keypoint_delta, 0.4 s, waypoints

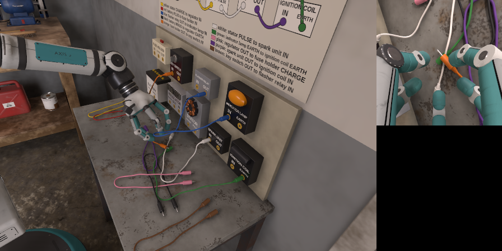R -77 486 617, 57 77 -30, -40 58 72, 48, tips 0 -32 147, 31 -10 146, 19 26 146, -19 26 147, -30 -10 146. Base. Camera 553, 3 59 80, 100 -5 0

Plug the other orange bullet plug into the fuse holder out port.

R496515509515475493511487464t500501500i500500500m500499500r501500499l500500500
